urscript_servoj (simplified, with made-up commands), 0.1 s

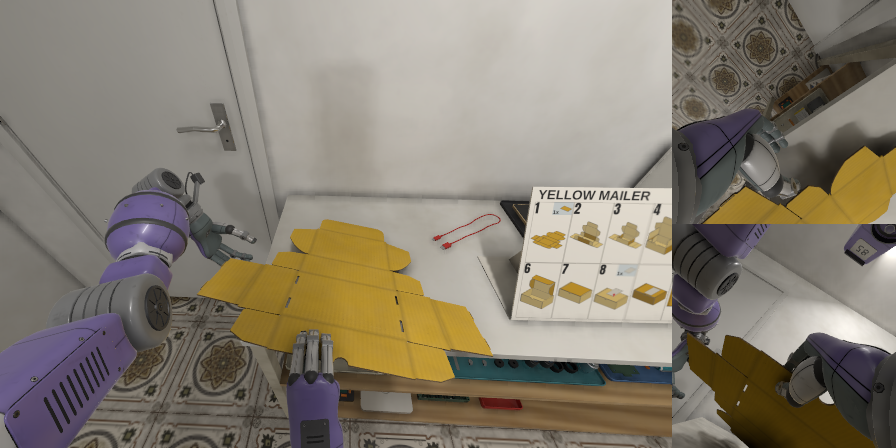R joints 26 18 -77 108 -110 -71 97, 344 65 908, 96 14 -25, 25 3 97, 0, tips 16 43 121, 20 55 125, 4 53 124, -12 51 120. L joints 76 16 16 45 29 -112 77, 579 251 854, -3 -94 -35, 8 -35 93, 50, tips 15 -14 124, 21 -80 126, 4 -80 125, -13 -80 122. Torso joints 425. Base. Camera 172 6 1314, 74 6 -67, 8 -100 0
right: servoj([0.4603, 0.3136, -1.3512, 1.8898, -1.9160, -1.2450, 1.6986])
right: rq_move(255)
right: set_thumb([0.016, 0.043, 0.121])
right: set_index([0.020, 0.055, 0.125])
right: set_middle([0.004, 0.053, 0.124])
right: set_ring([-0.012, 0.051, 0.120])
left: servoj([1.3261, 0.2843, 0.2711, 0.7912, 0.5043, -1.9501, 1.3359])
left: rq_move(121)
left: set_thumb([0.015, -0.014, 0.124])
left: set_index([0.021, -0.080, 0.126])
left: set_middle([0.004, -0.080, 0.125])
left: set_ring([-0.013, -0.080, 0.122])
set_torso([0.425])
set_base([0.000, 0.000, 0.0000])

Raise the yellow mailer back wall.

right: servoj([0.4653, 0.3140, -1.3494, 1.9008, -1.9202, -1.2417, 1.6915])
right: set_thumb([0.019, 0.072, 0.105])
right: set_index([0.019, 0.031, 0.112])
right: set_middle([0.005, 0.043, 0.118])
right: set_ring([-0.012, 0.047, 0.118])
